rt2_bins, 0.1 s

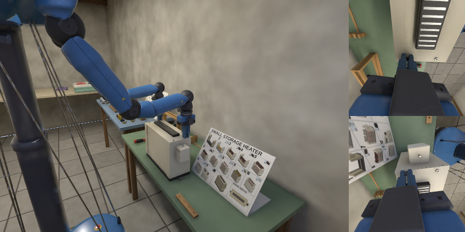R 592 -169 267, 0 -1 -100, -100 -6 0, 8. L 589 158 267, 0 0 -100, -99 14 0, 8. Base. Camera 52 -956 708, 48 81 -32, 86 -51 0

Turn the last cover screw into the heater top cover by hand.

0 128 128 128 128 128 86 255 128 128 128 128 128 86 255 128 128 128
